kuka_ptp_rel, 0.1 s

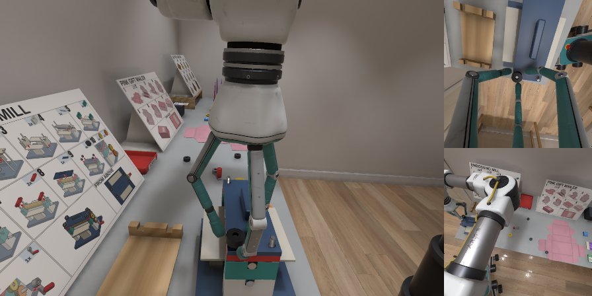R joints 85 33 -104 89 -95 73 97, 518 -87 138, 0 0 -100, -76 65 0, 36, tips 0 -24 199, 21 13 199, -21 13 199. Torso joints 466. Base. Camera 633 127 364, -34 -86 -38, -93 35 5

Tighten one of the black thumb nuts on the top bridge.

PTP_REL {A1 0.00, A2 -0.20, A3 -0.07, A4 -0.14, A5 0.01, A6 -0.01, A7 -11.72}
GRIP(36.3)
